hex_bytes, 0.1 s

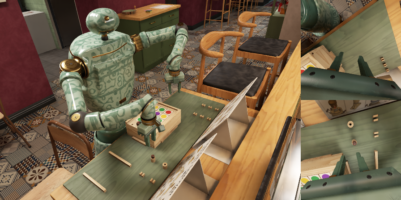R -47 696 712, 0 100 1, -62 1 -79, 34. L 106 680 1126, 0 100 0, 99 0 12, 46. Base. Camera 813, -4 55 84, 100 7 0

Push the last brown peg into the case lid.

84D844886800800800B1F800800800800800800955800800800
